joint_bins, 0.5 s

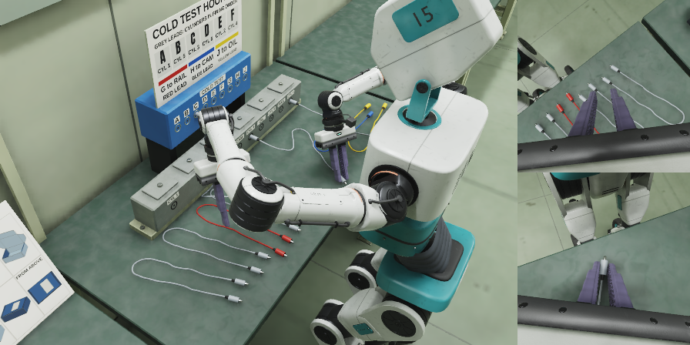R joints 72 50 -89 117 102 -82 -87, 283 -137 16, -40 23 -89, 49 87 0, 16. L joints 129 53 -124 101 -65 106 11, 370 347 200, -32 19 -93, 50 86 0, 27. Torso joints 303. Base. Camera -123 986 1103, 40 -61 -68, -83 -56 1

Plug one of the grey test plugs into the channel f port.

133 131 132 130 134 125 134 0 127 128 127 129 127 126 128 54 131 128 128 128
